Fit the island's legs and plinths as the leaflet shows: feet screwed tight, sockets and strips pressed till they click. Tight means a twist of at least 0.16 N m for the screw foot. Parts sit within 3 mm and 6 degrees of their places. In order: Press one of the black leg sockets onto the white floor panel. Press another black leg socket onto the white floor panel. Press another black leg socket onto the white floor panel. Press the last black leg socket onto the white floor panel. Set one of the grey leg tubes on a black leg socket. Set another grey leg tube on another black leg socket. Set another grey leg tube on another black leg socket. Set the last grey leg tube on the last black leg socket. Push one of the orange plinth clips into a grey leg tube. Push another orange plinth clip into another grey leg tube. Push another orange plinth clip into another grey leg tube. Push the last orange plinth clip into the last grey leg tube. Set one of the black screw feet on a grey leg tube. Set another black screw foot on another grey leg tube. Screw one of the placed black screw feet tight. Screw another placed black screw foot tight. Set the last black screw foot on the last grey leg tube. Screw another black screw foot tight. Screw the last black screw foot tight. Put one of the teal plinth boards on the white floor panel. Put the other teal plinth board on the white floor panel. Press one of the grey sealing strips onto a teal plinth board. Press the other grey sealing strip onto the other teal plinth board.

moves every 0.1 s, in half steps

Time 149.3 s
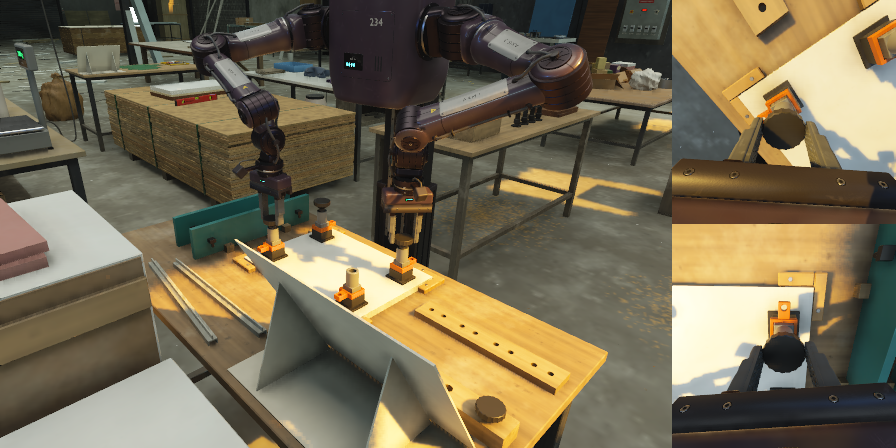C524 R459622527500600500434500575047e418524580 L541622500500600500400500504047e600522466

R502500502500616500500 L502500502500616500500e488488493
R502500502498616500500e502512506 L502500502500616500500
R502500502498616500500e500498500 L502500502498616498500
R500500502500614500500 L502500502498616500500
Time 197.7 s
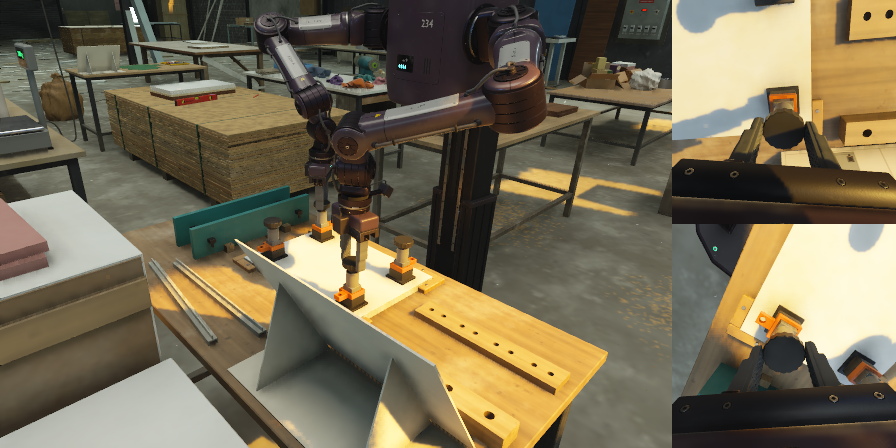C524 R491622555500600500469500405047e456512607 L510622471500600500544500410046e574528445

R502500502500616500500 L502500502500616500500e488476497
R502500502500616500500 L502500502500616500500
R502500502500616500500e503518508 L502500502500616500500
R502500502500616500500 L502500502500616500500
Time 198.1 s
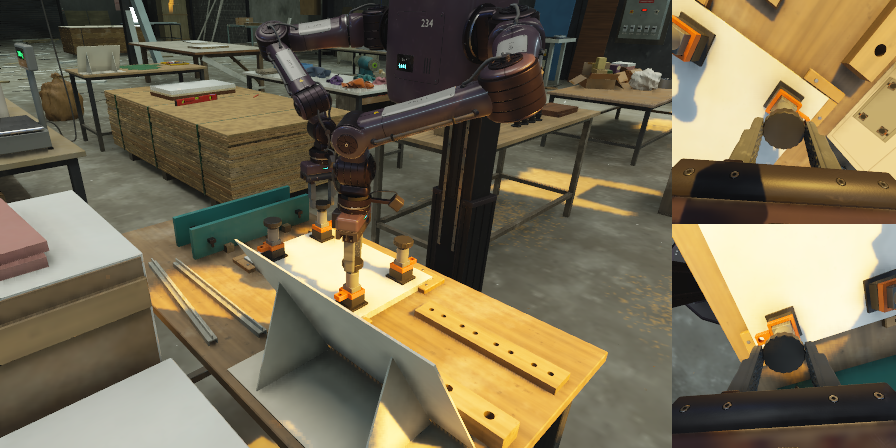C524 R491622555500600499407500464047e457517611 L510622471500600500458500409046e572523444

R502500502500616500500 L502498502500616500500
R502500502500616500500 L502498502500616500500e484476501
R502500502500616500500 L502500502500616500500
R502500502500616498500 L504500502500616500500
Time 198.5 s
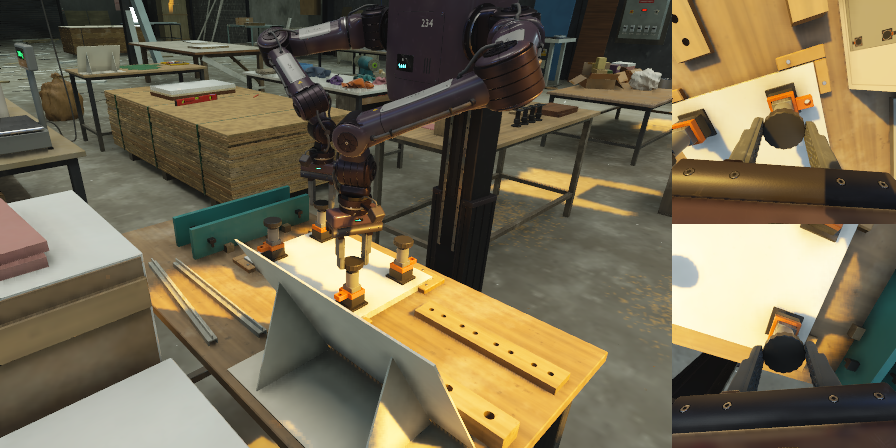C524 R491622555500600499413500550047e458522614 L510622471500600500403500475046e570518444

R502500502500614498500e503514508 L504498502500616500500
R504500502502616500500 L504498502500616498500
R504500502502616500500 L504500502500616498500e476472506
R504500502500616500500 L504500502500616498500
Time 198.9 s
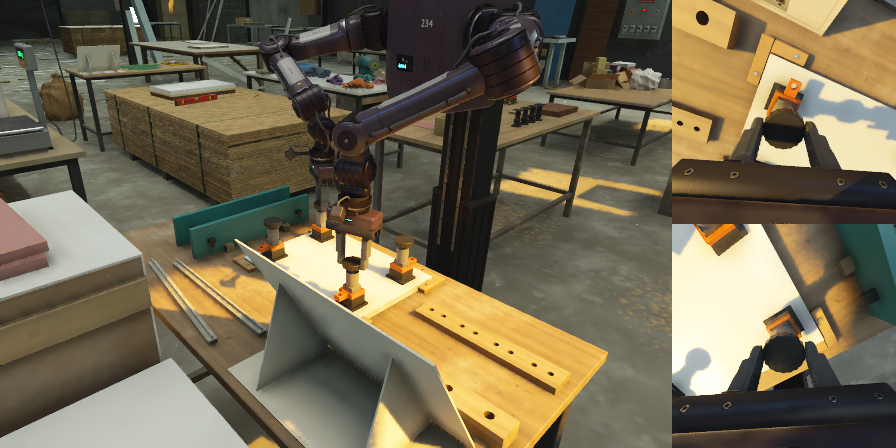C524 R491622555500600500483500599047e459526616 L510623471500600500419500559046e567513445

R504500502500616500500 L504498502500616500500
R504500500500616498500e504512504 L504498502500616500500
R502500500500616498500 L504500500498616500500e488490505
R502500500500616498500 L502500500498616498500e492502503
